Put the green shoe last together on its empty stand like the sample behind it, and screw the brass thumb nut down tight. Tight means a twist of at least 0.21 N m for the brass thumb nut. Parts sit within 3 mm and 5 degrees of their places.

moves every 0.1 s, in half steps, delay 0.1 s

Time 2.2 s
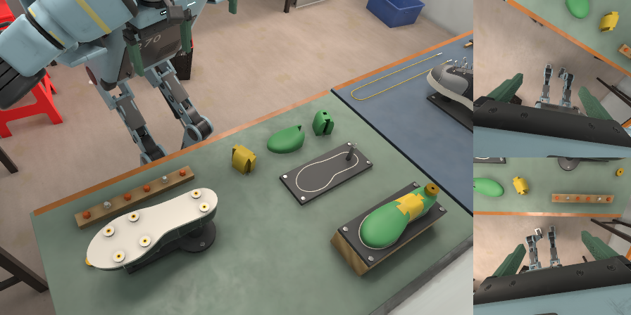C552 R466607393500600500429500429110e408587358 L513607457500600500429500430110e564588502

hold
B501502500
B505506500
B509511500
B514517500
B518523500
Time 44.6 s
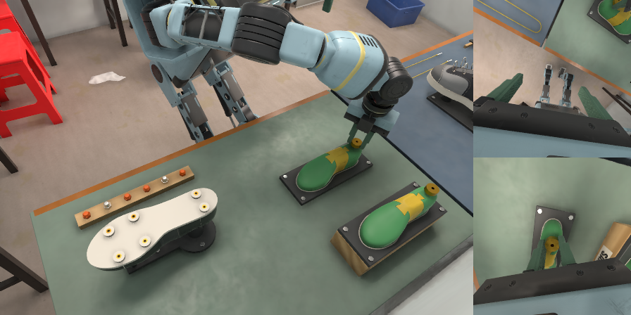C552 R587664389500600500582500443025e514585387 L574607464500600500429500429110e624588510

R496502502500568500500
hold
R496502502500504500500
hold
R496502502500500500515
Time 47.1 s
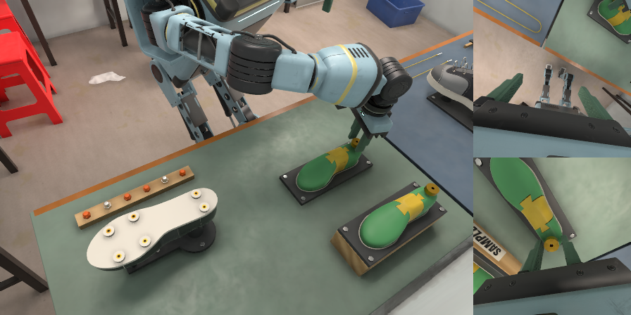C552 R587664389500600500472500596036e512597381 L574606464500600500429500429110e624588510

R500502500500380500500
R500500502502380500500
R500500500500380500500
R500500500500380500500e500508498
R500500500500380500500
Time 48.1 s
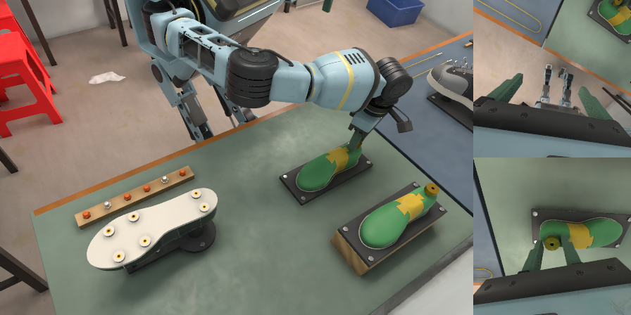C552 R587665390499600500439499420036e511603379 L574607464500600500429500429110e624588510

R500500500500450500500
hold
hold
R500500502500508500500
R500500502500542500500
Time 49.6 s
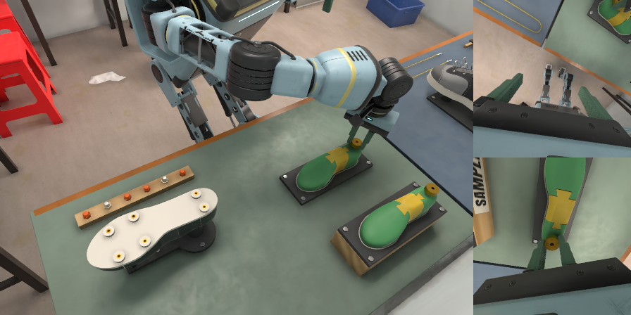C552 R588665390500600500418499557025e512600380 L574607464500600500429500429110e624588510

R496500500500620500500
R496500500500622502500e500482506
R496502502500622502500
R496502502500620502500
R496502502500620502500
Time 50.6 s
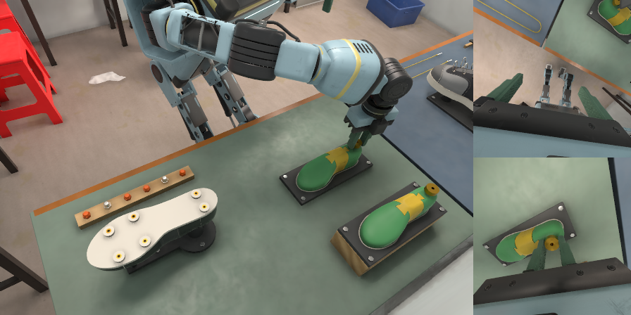C552 R587665389501600500598499519025e513591383 L574607464500600500429500429110e624588510

R498500504500620500500
R498500504502620500500e506478514
R498500504502618500500
R498500504500612500500
R500500504500600500500
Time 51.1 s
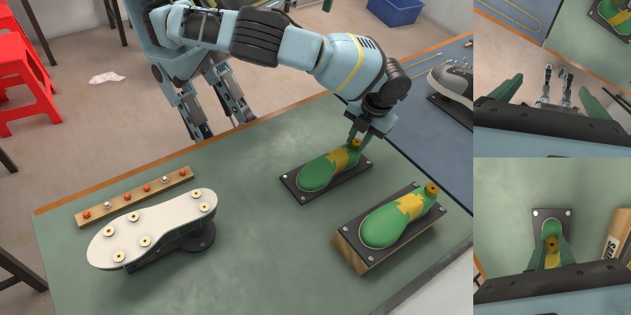C552 R587665389501600500561499421025e514586386 L574607464500600500429500429110e624588510

R500500504500562500500
hold
hold
hold
R500500502500500500514
R500500502500500500511
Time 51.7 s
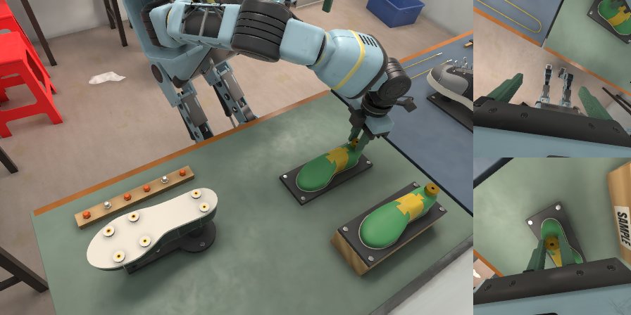C552 R587665389500600499528499404025e514584388 L574607464500600500429500429110e624588510

hold
R500500500500498500500
R500500500500480500500
R500500500500450500500
R500500500500418500500
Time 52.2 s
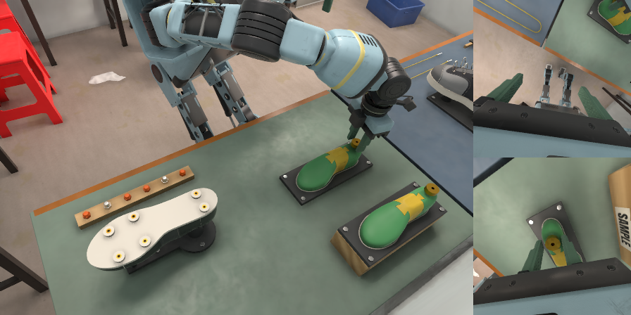C552 R587665390500600499529499404036e514584388 L574607464500600500429500429110e624588510

R500500500502396500500
R500500500500384500500
R500502498500380500500
R500500500500378500500e498514492
R500500500500380500500
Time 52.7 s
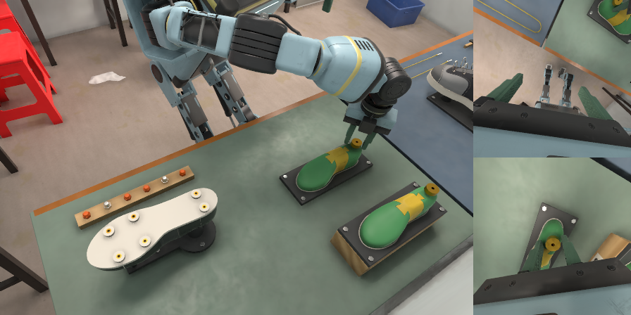C552 R587665389501600500596499470036e513589384 L574607464500600500429500429110e624588510

R500498500500380500500
R500500500500380500500
R500502500500380500500
R500502500500380500500
R500502500500380500500e498514494
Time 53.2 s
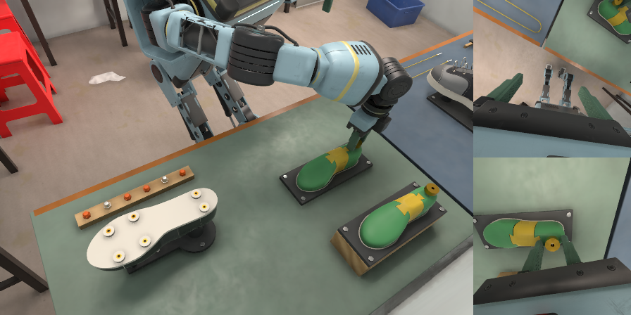C552 R587665389500600501569500573036e512594382 L574606464500600500429500429110e624588510

R500500500500378500500
R500500500500380500500
R500502500500380500500
R500502500500380500500e498512496
R502500500500380500500
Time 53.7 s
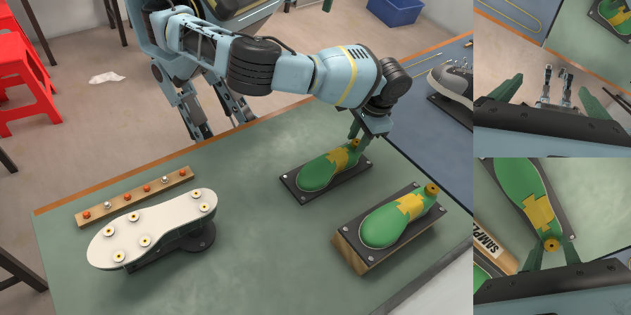C552 R587665389499600500465500594036e512598380 L574607464500600500429500429110e624588510

R502498500502380500500
R500498500502380500500e498510496
R500502500500380500500
R500500502500380500500
R500500500500380500500
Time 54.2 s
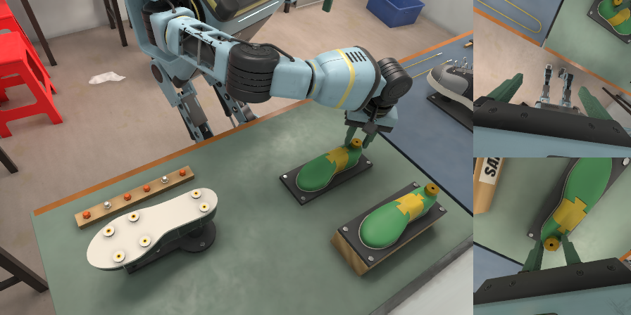C552 R588665390500600500401500510036e511601379 L574606464500600500429500429110e624588510

R500500500500380500500e498506498
R500500500500388500500
R500498500500402500500
R500500498500432500464
R500500498500468500500
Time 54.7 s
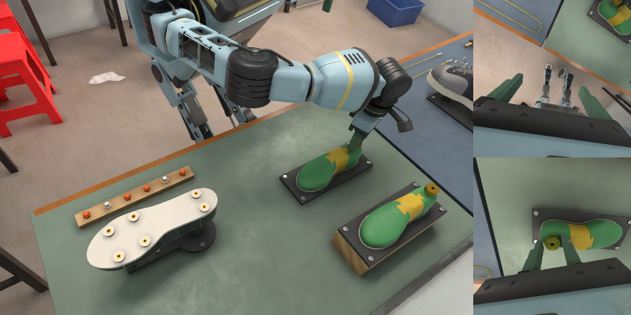C552 R587665390500600500441500420036e511603379 L574607464500600500429500429110e624588509

hold
hold
R500500500500518500500
R500500500500548500500
R500500500500578500500e500488502
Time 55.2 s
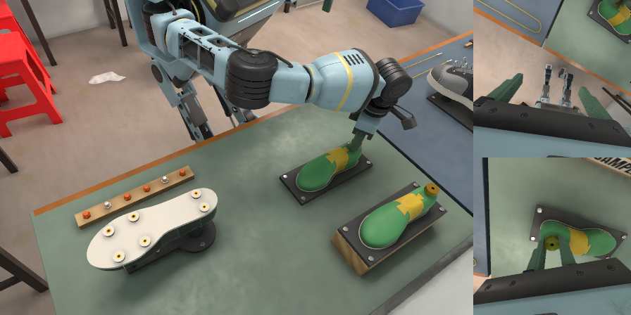C552 R587665390500600500449500414025e511604379 L574606464500600500429500429110e624588509

R500500500500602500500
R500500500500616500500
R500500500500620500500
R498500500500620500500
R498500500500620500500e502486504
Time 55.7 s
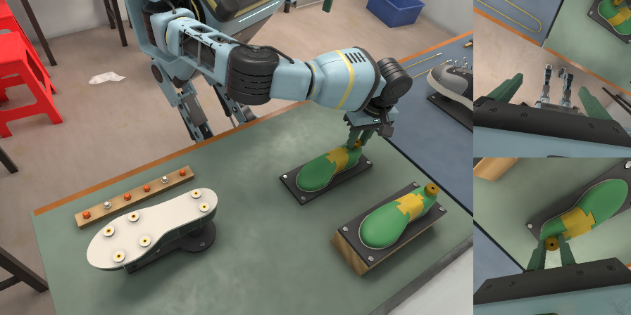C552 R588665390500600500401500489025e511602379 L574607464500600500429500429110e624588509

R498500500500620500500
R498500500500622500500
R498500500500622500500
R496500500500620500500e502484504
R496500502500620500500
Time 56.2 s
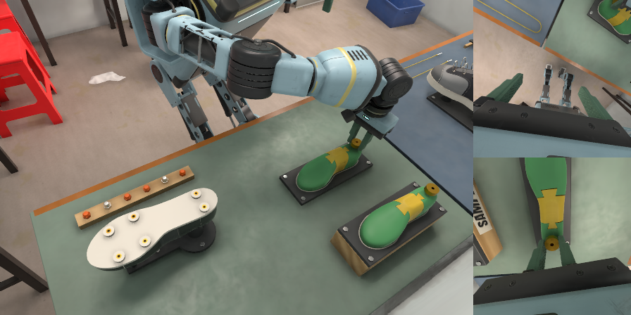C552 R588665389500600500437500578025e512599380 L574607464500600500429500429110e624588509

R496500502500620500500
R496500502500620500500
R496500502500620500500
R496500502500620500500e504480508
R496500504500622500500
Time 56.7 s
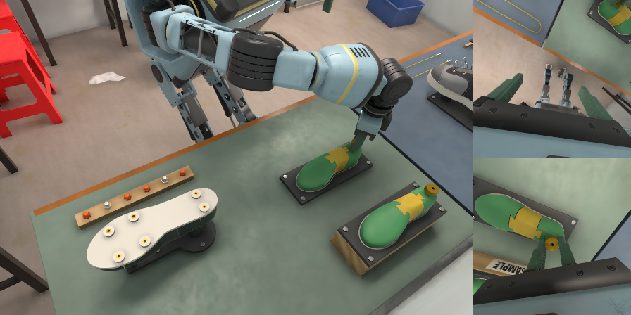C552 R588665389500600500552500586025e512595381 L574607464500600500429500429110e624588510

R496500504500620500500
R496500504500620500500
R496500504500620500500
R496500504500620500500e502476512
R498500504500620500500
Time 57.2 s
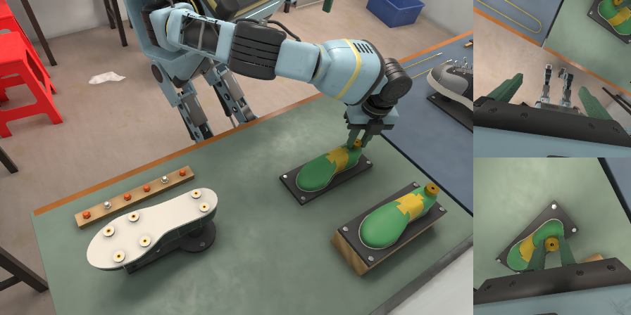C552 R587665389500600500600500502025e513591384 L574607464500600500429500429110e624588510

R498500504500620500500
R498500504500610500500
R498500504500592500500
R500500504500564500500
R500500504500530500500
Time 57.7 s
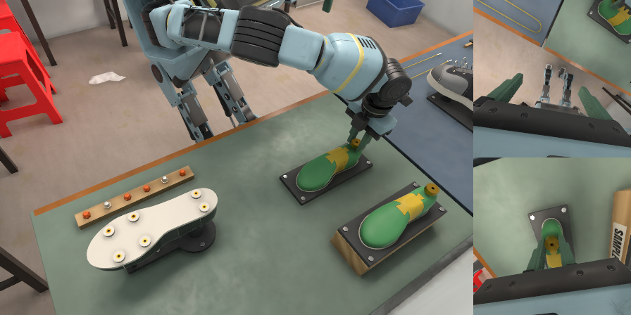C552 R587665389500600500551500414025e514586387 L574607464500600500429500429110e624588510

hold
hold
R500500504500498500515
R500500504500498500511
R500500502
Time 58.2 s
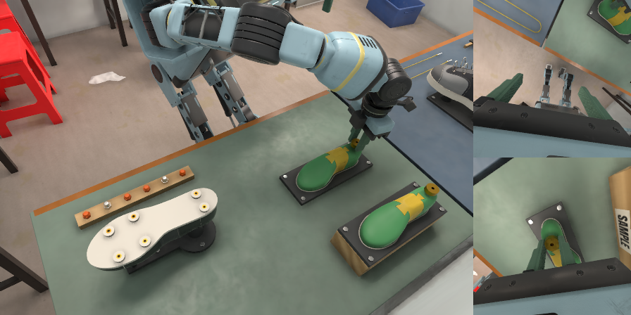C552 R587665389500600500532500405029e514585387 L574607464500600500429500429110e624588510

hold
R500500500500494500500
R500500500500466500500
R500500500500434500500
R498500500500406500500e496512490
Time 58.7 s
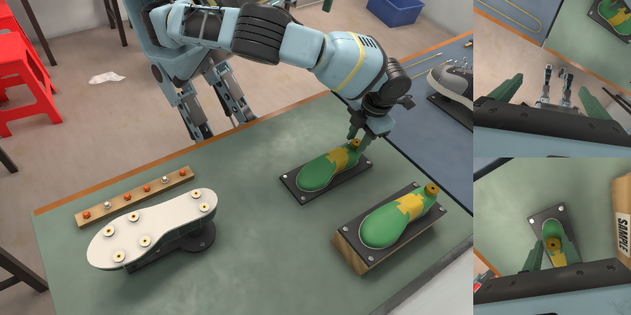C552 R587665390500600500542500409036e514586387 L574607464500600500429500429110e624588510

R500502500500388500500
R500502500500382500500
R500500498500380500500
R500498500500380500500
R500498500500380500500e498514492
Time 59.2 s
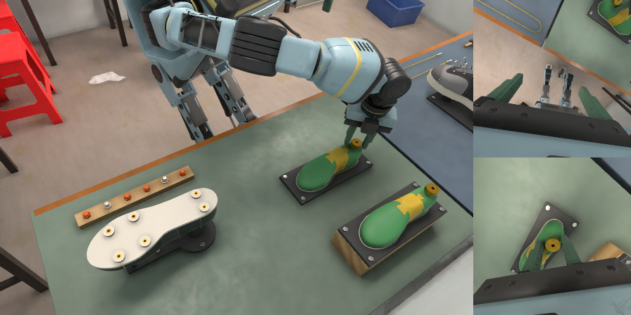C552 R587665389500600500597500474036e513590384 L574607464500600500429500429110e624588510

R500500500500380500500
R500500500500380500500
R500502500500378500500
R500500500500380500500
R500500500500380500500e500510496
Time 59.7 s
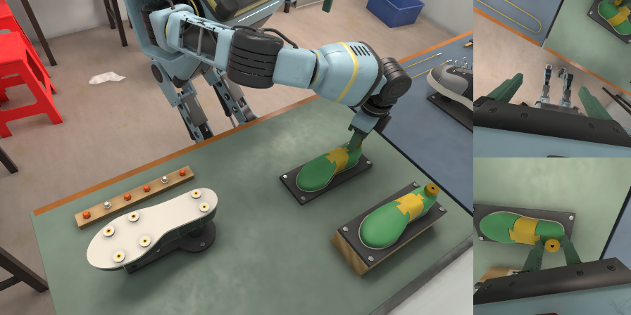C552 R587665389500600500557500582036e512595381 L574607464500600500429500429110e624588510

R500500500500380500500
R500500500500380500500
R498500500500378500500
R500500500500380500500
R500500500500380500500
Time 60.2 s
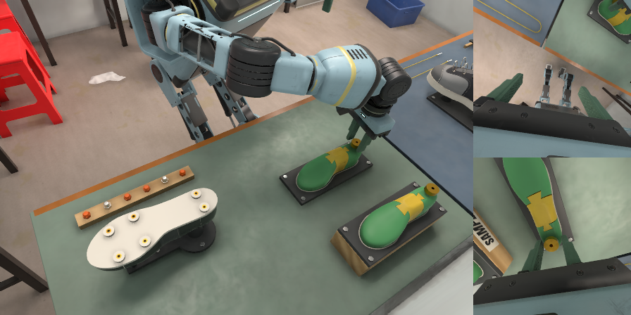C552 R587665390500600500451500587036e511598380 L574607464500600500429500429110e624588510

R500500500500380502500e500506500
R500500500500380502500
R502498500500380500500
R500500500502378500500
R500500500500380500500
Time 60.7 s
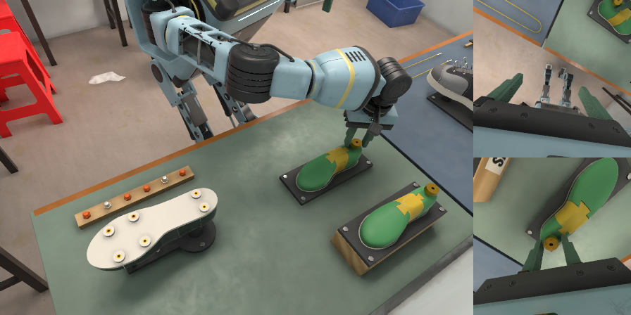C552 R587665390500600499400500495036e511601379 L574607464500600500429500429110e624588510

R500500498500382500500
R500498500500396500500e502500500
R500500500500416500464
R500500502500450500500
hold
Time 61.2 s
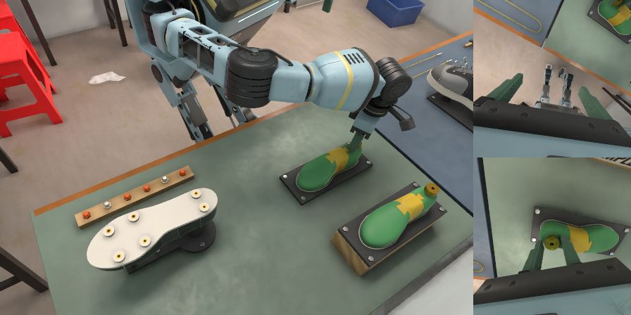C552 R587665390500600499443500418035e511603379 L574607464500600500429500429110e624588509

hold
R500498500500506500500
R500498500500534500500
R500500500500566500500
R500500500500594500500
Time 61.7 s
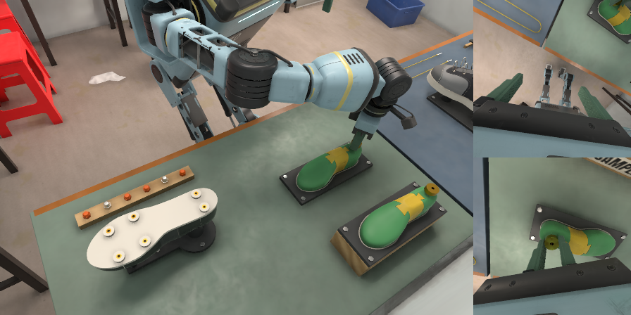C552 R587665390500600500452500412025e511603378 L574607464500600500429500429110e624588509

R500500500500612500500
R500500500500620500500e502484502
R500500500500620500500
R498500500500620500500
R498500500500620500500
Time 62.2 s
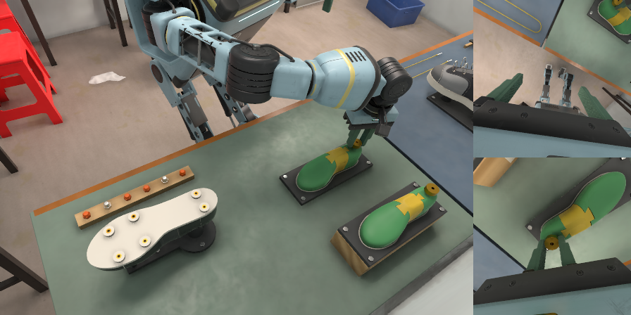C552 R588665390500600500400500498025e511601379 L574606464500600500429500429110e624588510

R498500498500620500500
R496500498500620500500
R496500500500620500500e502484504
R494500500500620500500
R494500500500622500500
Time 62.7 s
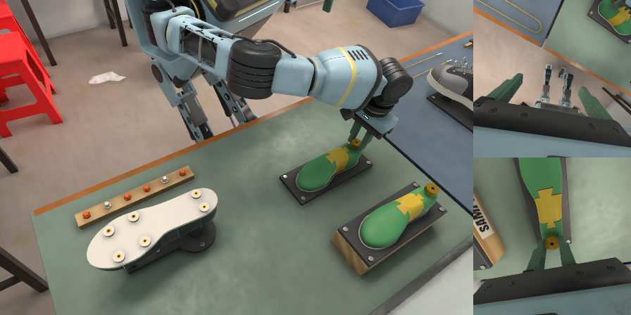C552 R588665389500600500453500588025e512598380 L574607464500600500429500429110e624588510

R494500500500622502500
R494500502500620502500
R494500502500620502500e502480508
R492500504500620502500
R494500504500620502500
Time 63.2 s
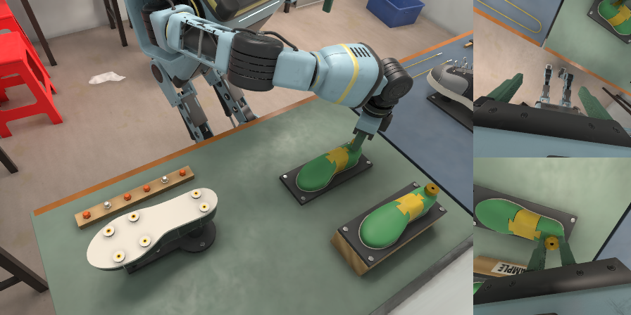C552 R588665389500600500559500581025e512595381 L574607464500600500429500429110e624588510

R494502504502620500500
R494502506502620500500
R496502506500620500500e504478512
R496502506502622500500
R498502506502620500500
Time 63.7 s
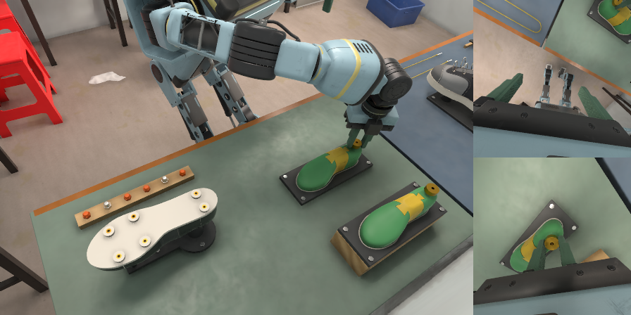C552 R587665389501600500598499483025e513590384 L574607464500600500429500429110e624588510

R498502504502616500500
R500502504502602500500
R500500504500584500500e506482514
R500500504500550500500
hold
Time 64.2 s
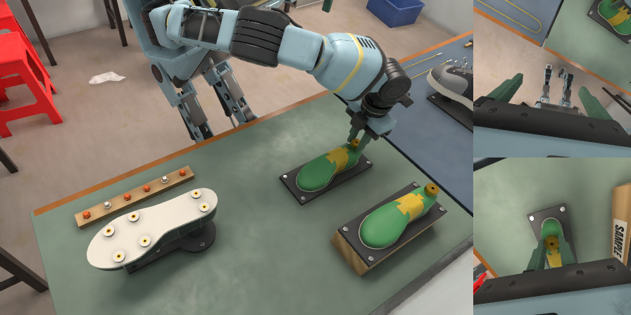C552 R587665389500600499540499408025e514585387 L574606464500600500429500429110e624588510

hold
hold
R502500502502498500515
R502500502500498500511
R500500502500500500500
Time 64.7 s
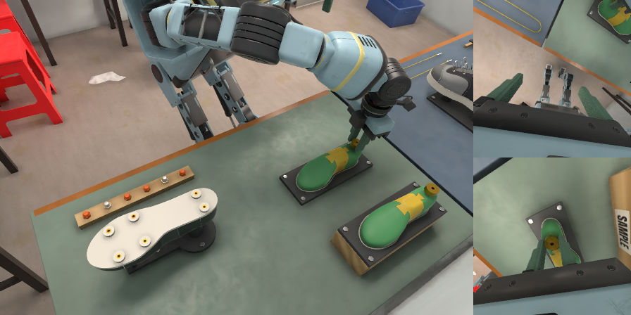C552 R587665389500600499533499405026e514585387 L574607464500600500429500429110e624588510

hold
R500500500500482500500
R500500500500448500500
R500500500500418500500
R500502500500396500500
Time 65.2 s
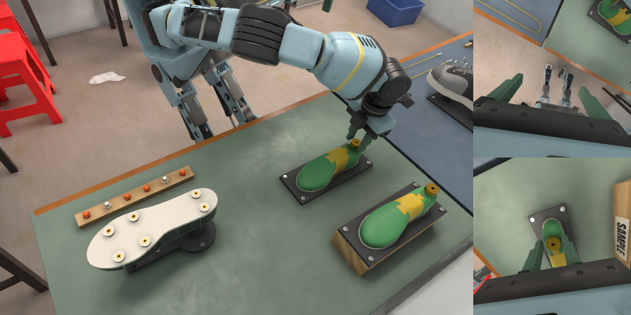C552 R587665390500600500548500412036e514586387 L574607464500600500429500429110e624588510

R500502498500384500500
R500500498500380500500
R500500500500380500500e494512492
R500500502500380500500
R500500502500380500500
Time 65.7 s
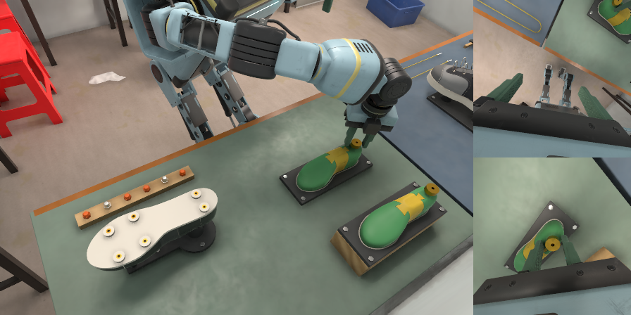C552 R587665389500600500600500498036e513591383 L574607464500600500429500429110e624588510

R500500500500380500500
R500500500500378500500
R500502500500380500500
R500500500500380500500e500510496
R500500498500380500500
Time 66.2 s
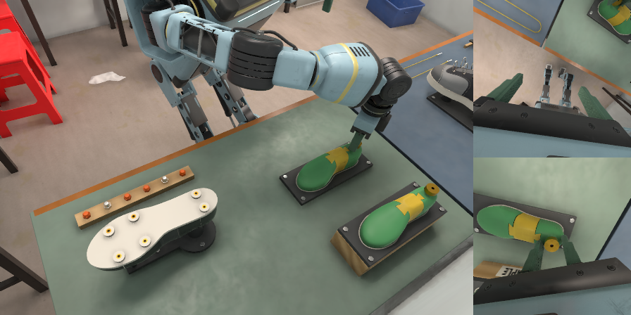C552 R587665390500600500546500589036e512596381 L574606464500600500429500429110e624588510

R500500498500380500500
R500502498500380500500
R500500500500380500500
R500500500502380500500
R500500500500380500500e500508498
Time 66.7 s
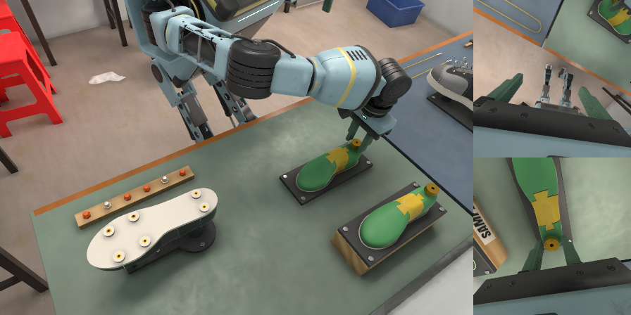C552 R587665389500600500451500587036e511599380 L574607464500600500429500429110e624588510

R500500500500380500500
R500498502500380500500
R500500500500380500500
R500500500500378500500
R500502500500380500500e502502500
